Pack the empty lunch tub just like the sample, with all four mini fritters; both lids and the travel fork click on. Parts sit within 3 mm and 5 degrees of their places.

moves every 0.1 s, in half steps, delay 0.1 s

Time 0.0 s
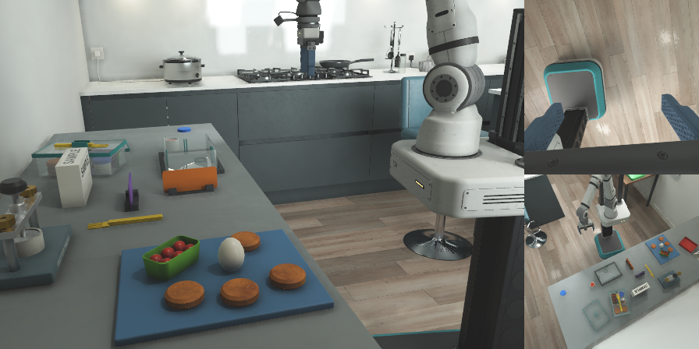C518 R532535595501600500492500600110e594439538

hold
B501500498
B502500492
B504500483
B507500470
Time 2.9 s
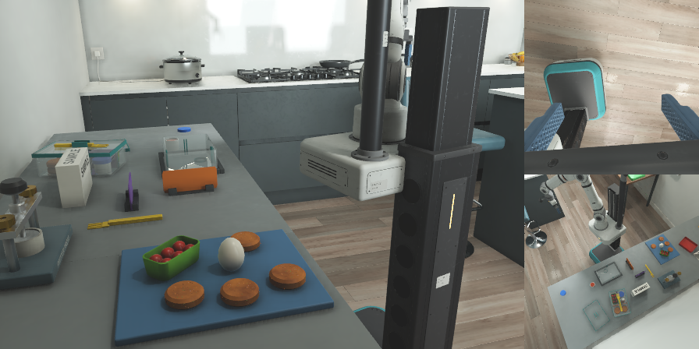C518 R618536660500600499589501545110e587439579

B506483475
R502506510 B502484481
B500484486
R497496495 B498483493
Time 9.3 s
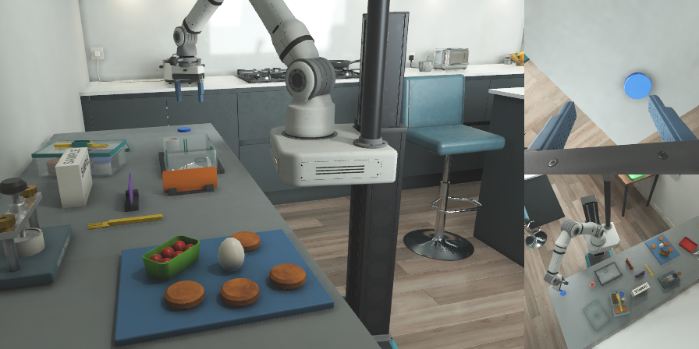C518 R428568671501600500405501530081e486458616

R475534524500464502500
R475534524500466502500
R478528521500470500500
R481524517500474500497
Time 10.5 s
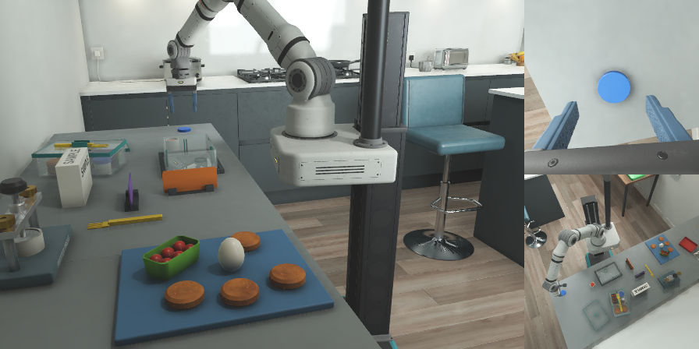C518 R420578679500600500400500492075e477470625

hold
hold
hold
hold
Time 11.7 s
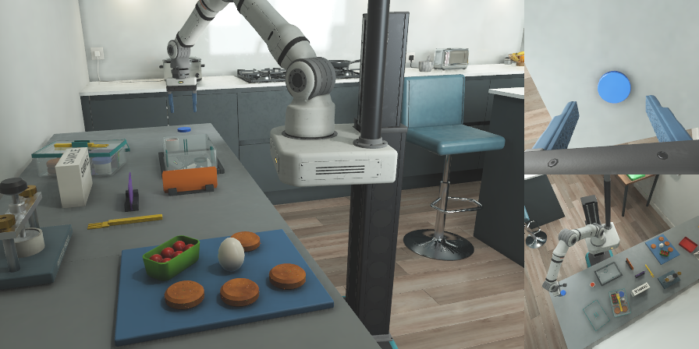C518 R420578678500600501400500492075e477470625

hold
hold
hold
hold
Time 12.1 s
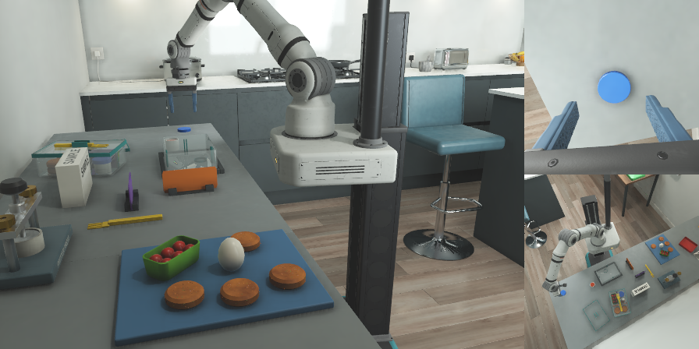C518 R420578678500600501400500492075e477470625

hold
hold
R500500500
R500508500
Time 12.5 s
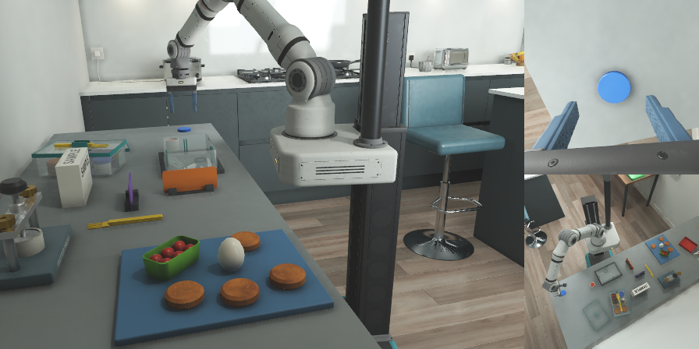C518 R420578678500600501400500492075e477470625

R499518502500500500496
R497530503
R497540503500500500493
R497544503
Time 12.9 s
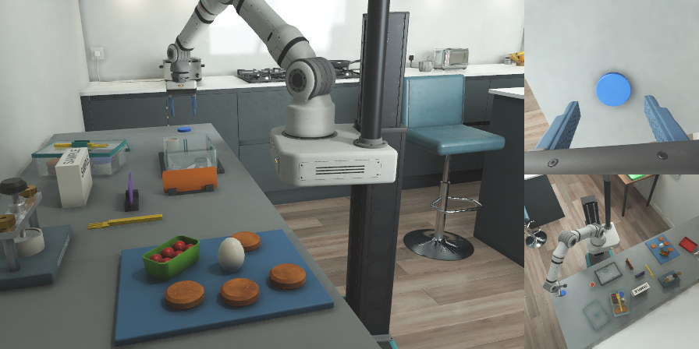C518 R420583679501600500400501492068e476472626

R499542502
R499534502500500502500
R499526502
hold
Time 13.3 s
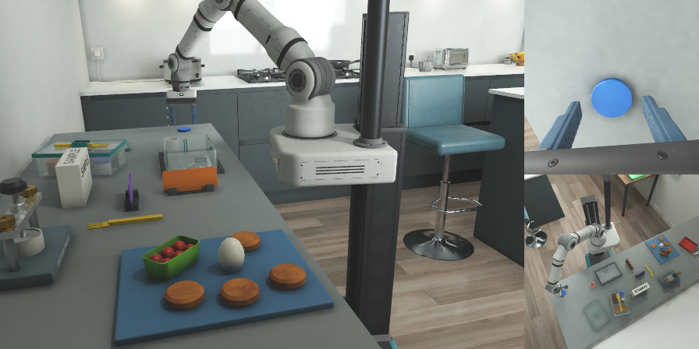C518 R419591679500600500400500492068e474476628

R500504500500500500497
R500498500500500500497
hold
R500500500
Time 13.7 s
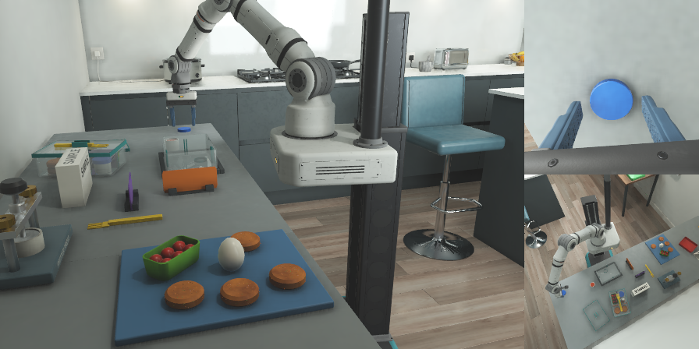C518 R419592680500600500400500492065e473477629

hold
hold
hold
R500500500
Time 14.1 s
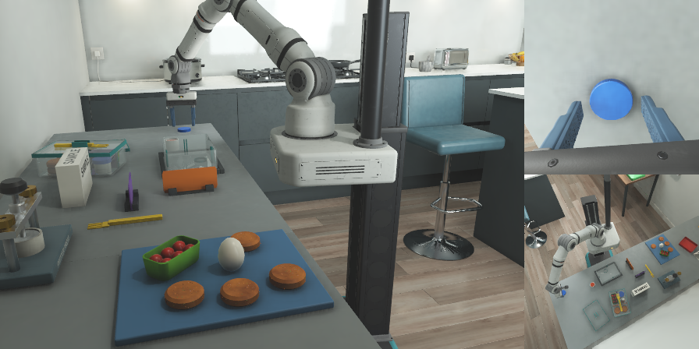C518 R419592679500600500400500492065e473477629

R500504500
R500508500
R502510500
R501510498
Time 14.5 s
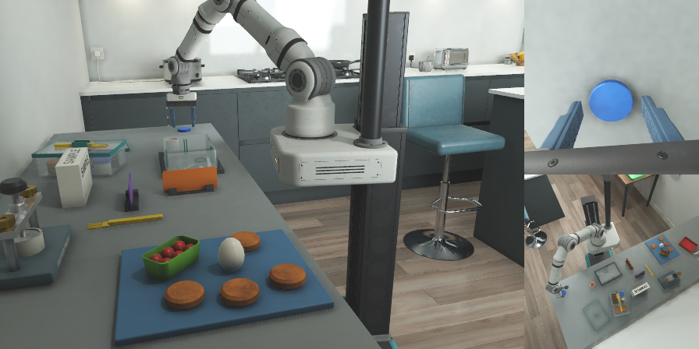C518 R419593680500600500400500492065e473477629

R501512498
R500512500
R500512500
R500510500
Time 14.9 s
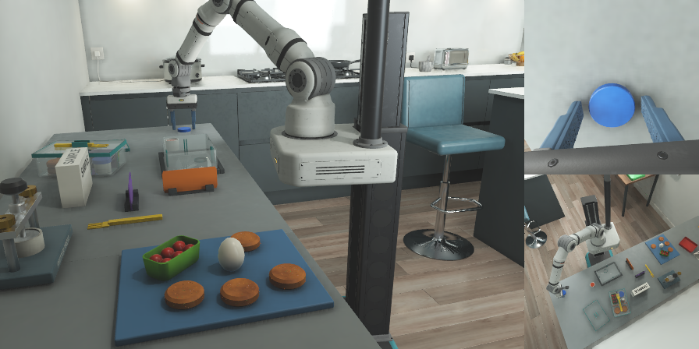C518 R419596679500600500400500492065e472478629

hold
R500502500
hold
hold
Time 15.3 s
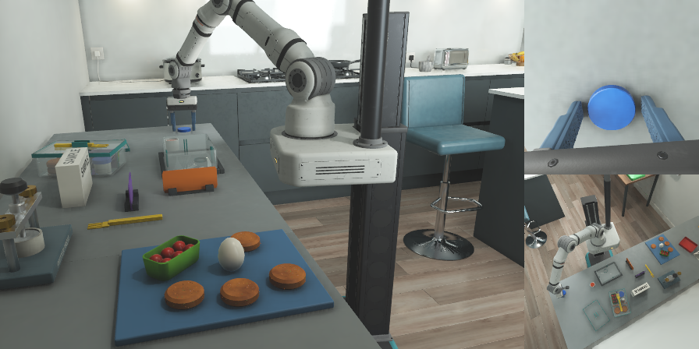C518 R419597679500600500400500492065e472479630

R500500500500500498493
hold
hold
R500498500500500502493
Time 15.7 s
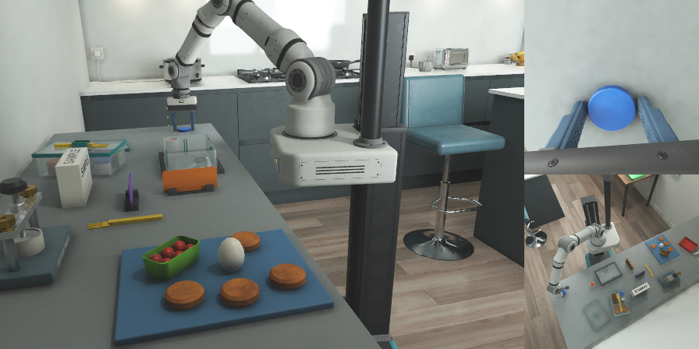C518 R419597679501600500400501492058e472480630

hold
R500500500500500500493
hold
R500500500
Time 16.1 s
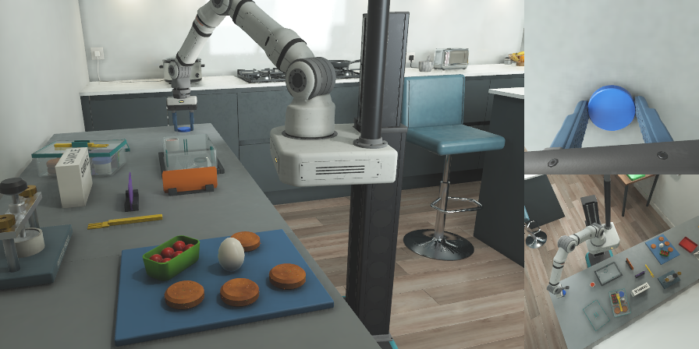C518 R419597679500600500400500492051e472479630

hold
hold
R502484500
R501468498
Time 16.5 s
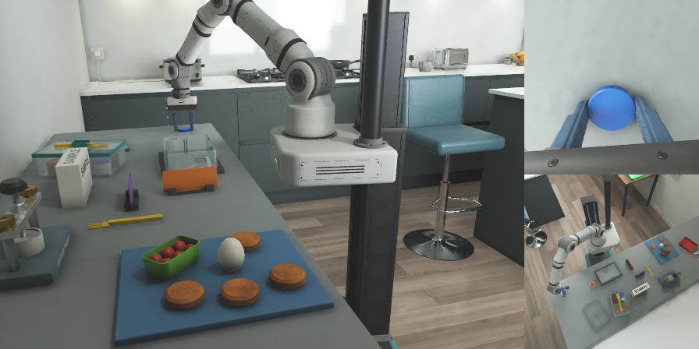C518 R419597679500600500400500492051e472479630

R501448496
R499438496
R499438494
R502448489500502500500
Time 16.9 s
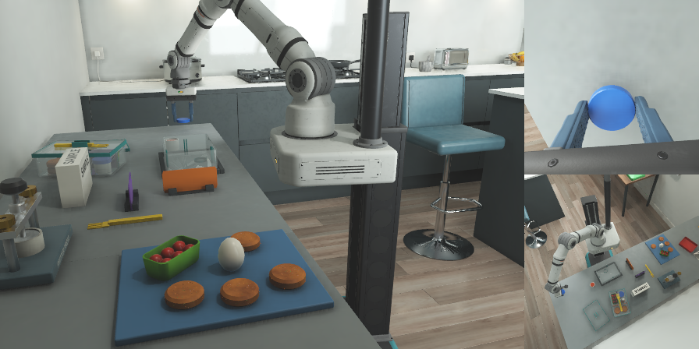C518 R419586679500600500400500492051e474474627

R502458483500516500500
R501464477500530500500
R501472471500536500500
R502478463500538500500
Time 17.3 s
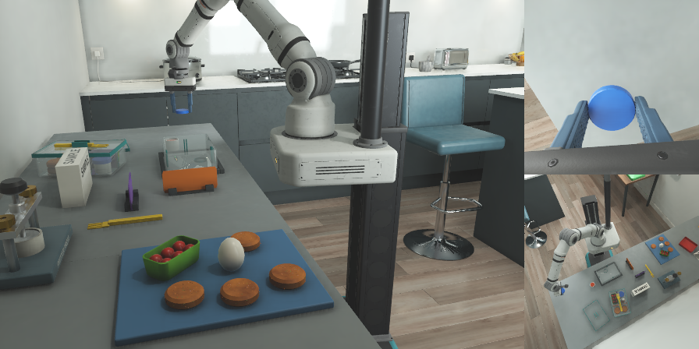C518 R419577675500600501400500506051e477468623

R502482456500538500500
R501488451498538499500
R501494452498538499500
R501498459500540500500
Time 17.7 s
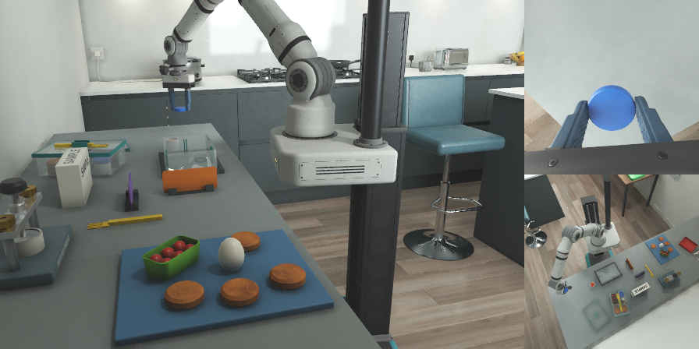C518 R420574665501600500406501533051e479463617

R501500461500538500500
R503500460500538500500
R503500460500538500500
R501498461500538500500
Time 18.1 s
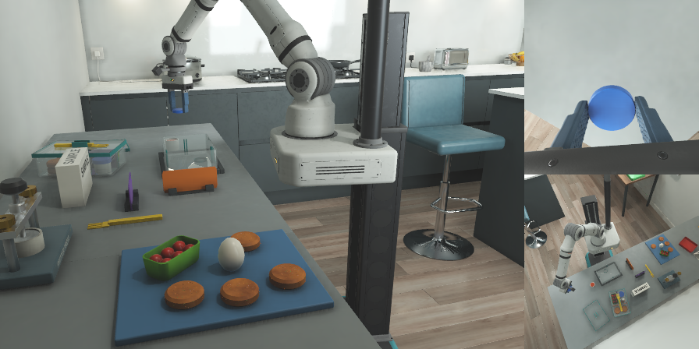C518 R420574657501600500418500558051e480460613

R501500461500538500500
R501500461500538500500
R503500460498538500500
R503498460498538500500
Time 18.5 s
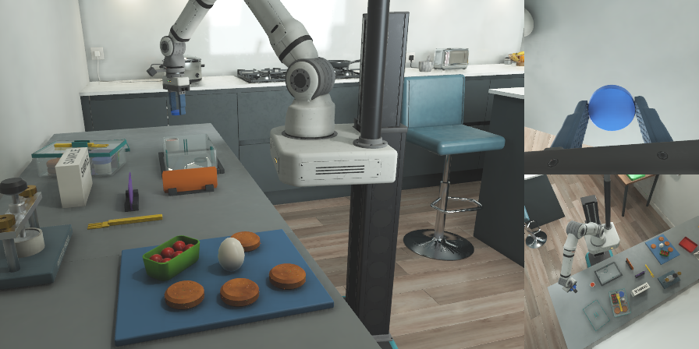C518 R420574649501600500437500578050e480458608

R503498460500538500500
R503500460500538500500
R501500461500538500500
R501498461500538500500
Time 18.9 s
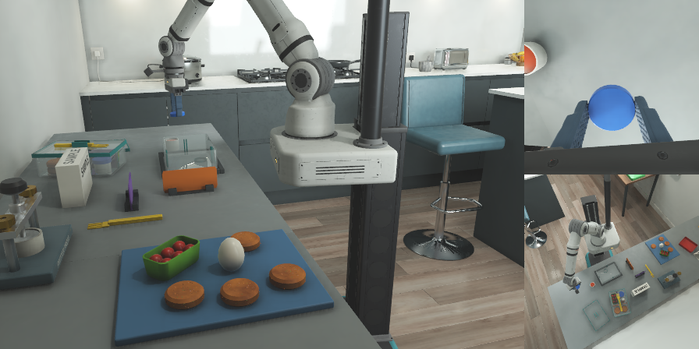C518 R421574641500600500461500592050e481455604

R501498459500538500500
R503500458500538500500
R501500461498538500500
R502498463498538500500
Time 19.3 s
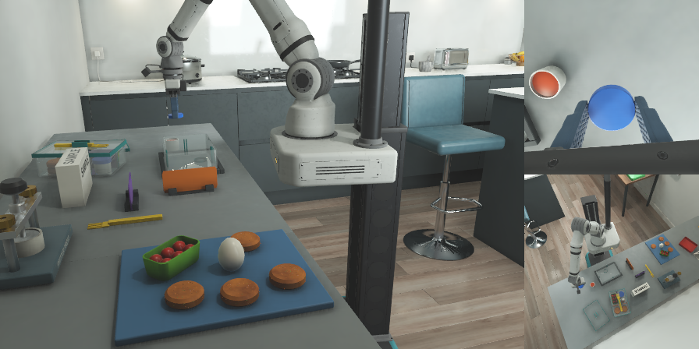C518 R421574632500600500488500599050e482453600

R501498461500538500500
R503498460500538500500
R502498465500534500500
R502498473500528500500
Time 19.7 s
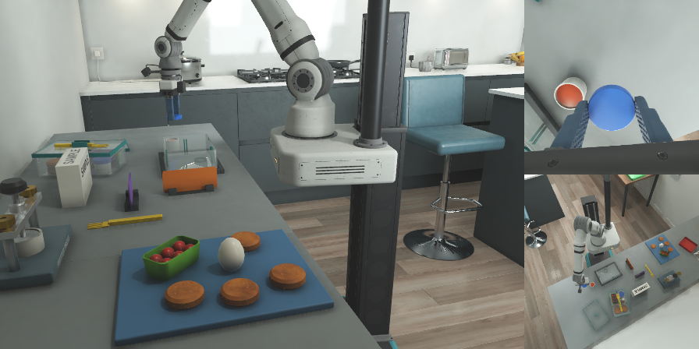C518 R422574624500600500515500599050e483452596

R501500479500520500500
R501500485498514500500
R500500492498508500500
hold
